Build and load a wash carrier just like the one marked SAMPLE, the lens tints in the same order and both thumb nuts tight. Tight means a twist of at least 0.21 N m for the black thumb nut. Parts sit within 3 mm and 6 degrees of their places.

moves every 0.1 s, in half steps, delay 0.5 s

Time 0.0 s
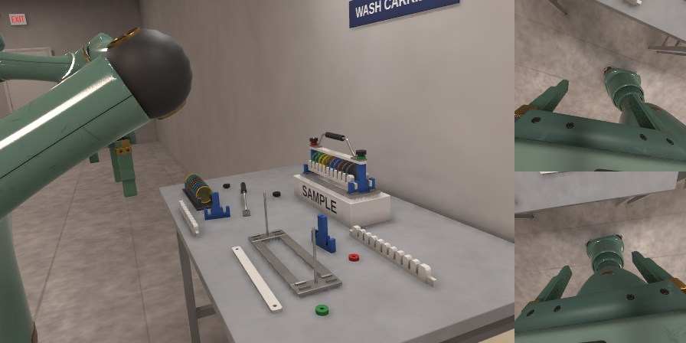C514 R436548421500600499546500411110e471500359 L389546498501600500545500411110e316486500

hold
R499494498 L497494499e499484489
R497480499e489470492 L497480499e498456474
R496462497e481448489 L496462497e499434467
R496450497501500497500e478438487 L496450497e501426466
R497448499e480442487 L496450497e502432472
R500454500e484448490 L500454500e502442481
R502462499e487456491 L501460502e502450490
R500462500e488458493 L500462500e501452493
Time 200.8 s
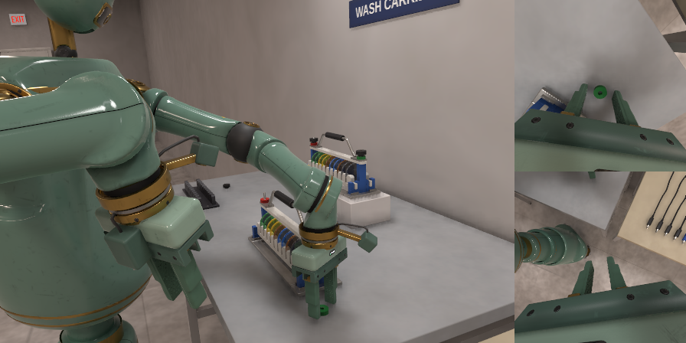C514 R474563351516596525584500446026e406513296 L522608411500600499436499423046e489540475

hold
hold
L498496501
L498478501
L500460500
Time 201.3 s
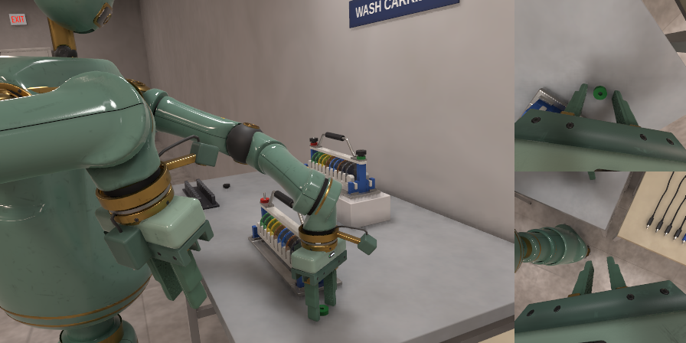C514 R474563351516596525584500446026e406513296 L522609411500600499436499423046e489540475

L500452500
L499456503
L499474503
hold
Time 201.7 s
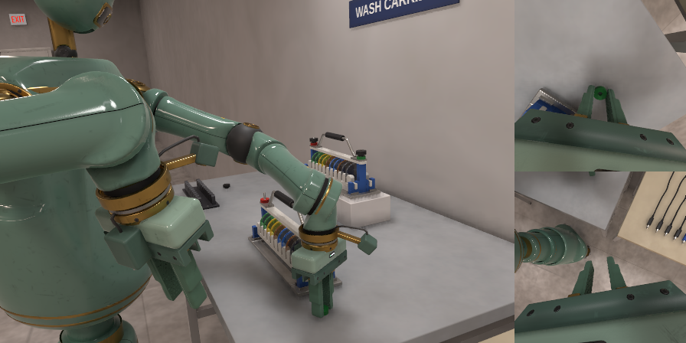C514 R474563351516596525584500446026e406513296 L522609411500600499436499423022e489540475

hold
L500478500500508500500
L499454503500516500500
L498426510500524500500
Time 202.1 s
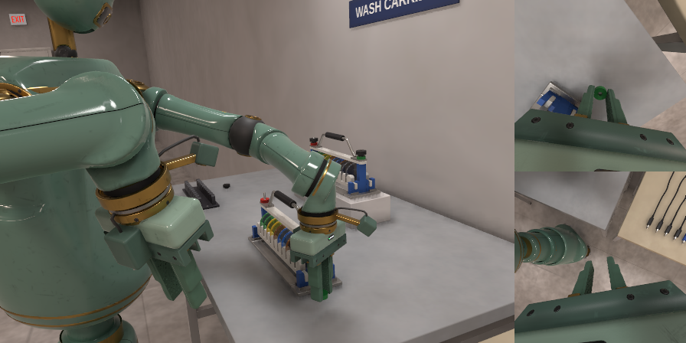C514 R474563351516596525584500446026e406513296 L522600411500600499436499423022e491536477

L499410521502532499500
L501402542502538499500
L502408562501540502500
L502430577501538502500
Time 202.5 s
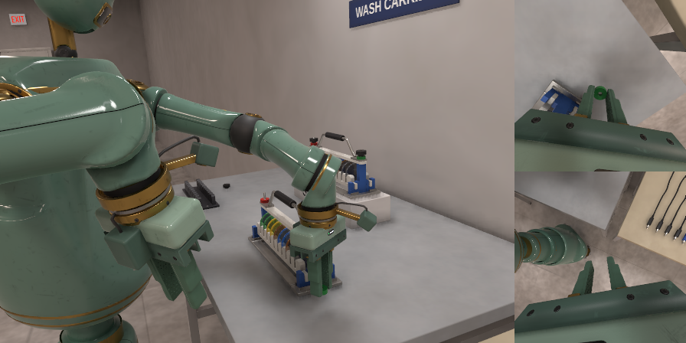C514 R474563351516596525584501446026e406513296 L522597411500600499435499424022e492535477

L502458580501532502500
L502488562501524502500
L501508538503516501500
L500512518503510501500
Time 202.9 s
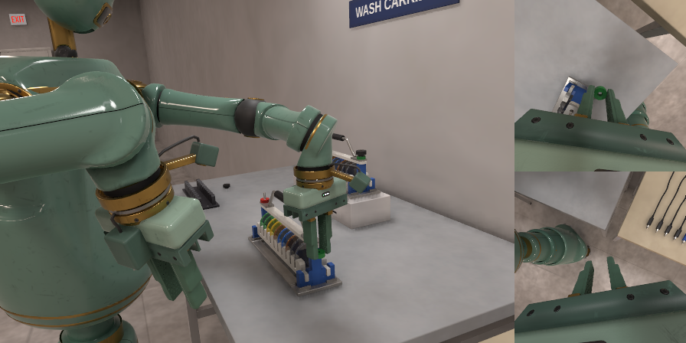C514 R474563351516596525584501446026e406513296 L521579415501600499420500441022e495525484

hold
L498500501500500500500
hold
L500500500
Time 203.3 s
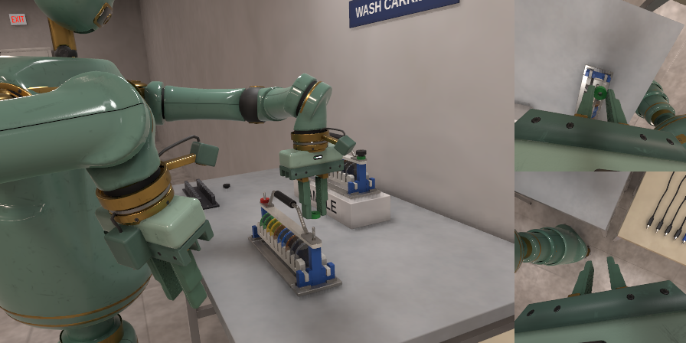C514 R474563351516596525584500446026e406513296 L522569430500600498408499461022e496521499

L497510499
L496520500
L497522499
L500518500
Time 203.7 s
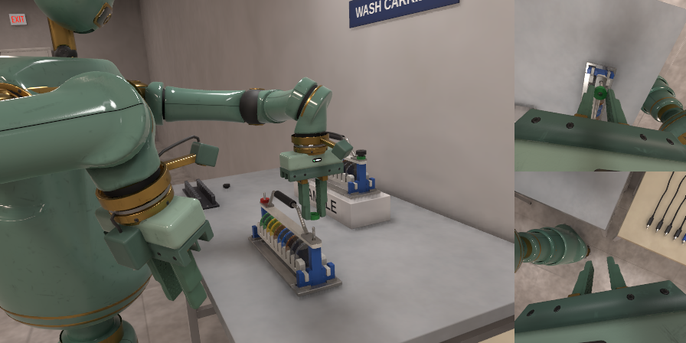C514 R474563351516596525584500446026e406513296 L522571432500600499406500465022e496522500

L498518501
L498518501
hold
L500502500
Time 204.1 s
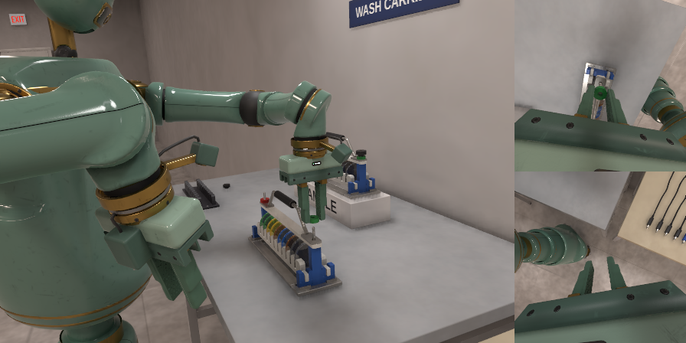C514 R474563351516596525584500446026e406513296 L521573432500600499406500465022e496524500

hold
hold
L498510501
L498520501
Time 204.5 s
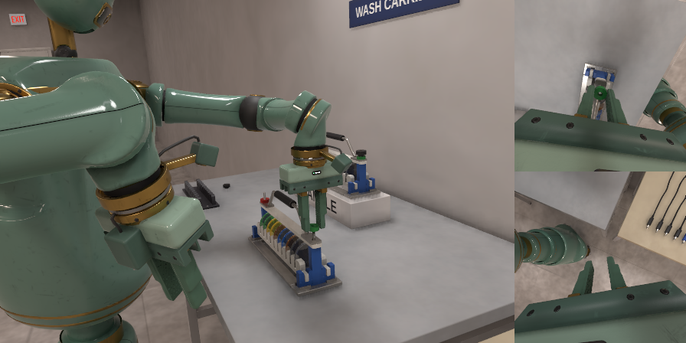C514 R474563351516596525584500446026e406513296 L521577432500600499406500465022e495526500

L498522501
L500518500
L500512500
hold
hold
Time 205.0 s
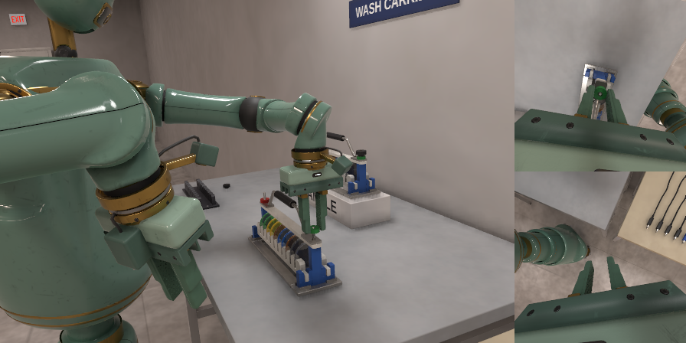C514 R474563351516596525584500446026e406513296 L521579432500600499406500465022e495527500

L498502501500500500516
hold
hold
hold
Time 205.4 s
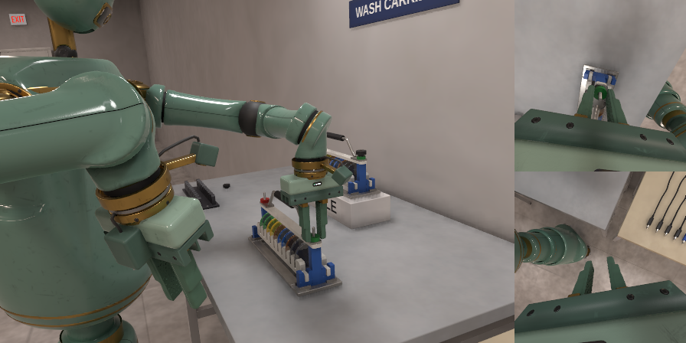C514 R474563351516596525584500446026e406513296 L521582432500600499406500465022e495530500

L500486500
L500466500
L500440504
L497414513500498500500
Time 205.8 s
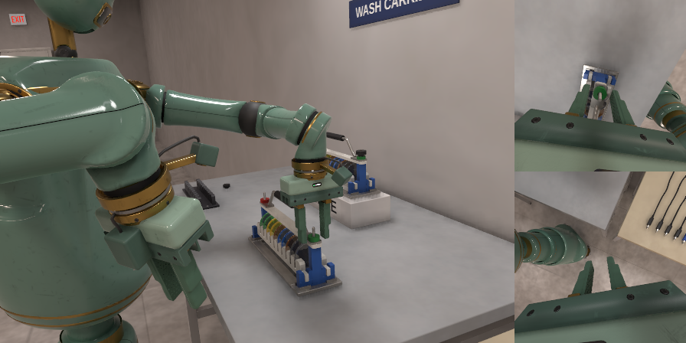C514 R474563351516596525584501446026e406513296 L521583432500600499406500465038e495530500

L495408536500494500500
L493418566501490502500
L493446593501486502500
L491478612501484502500e475488602
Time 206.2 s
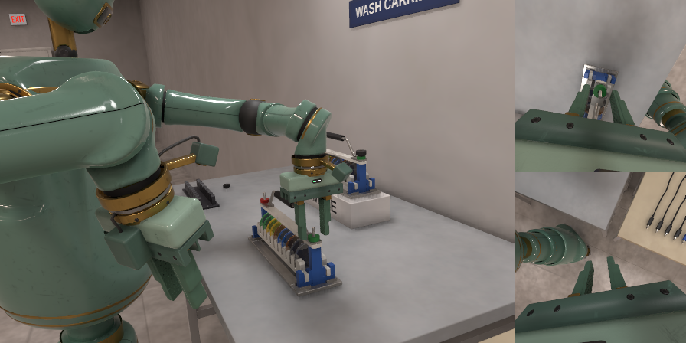C514 R474563351516596525584501446026e406513296 L521580432500600499406500465038e495528500

L489504622501482502500e466508606
L487520622501482502500e457516606
L489526622501482502500e448516602
L489526622501480502500e442516594
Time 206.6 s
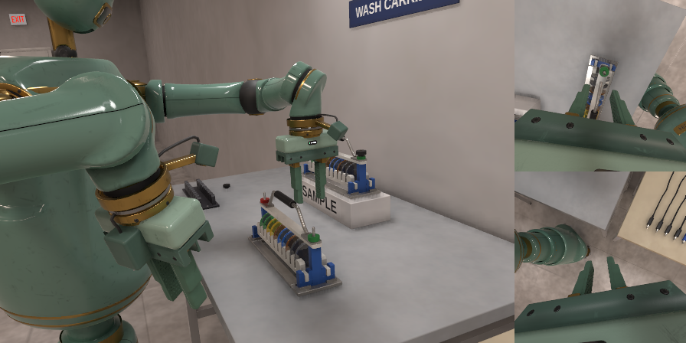C514 R474563351516596525584501446026e406513296 L520562440500600499408500461038e496515508

L489526622501480502500
L487528622501482502500
L487528622503482501500
L488526620503482501500
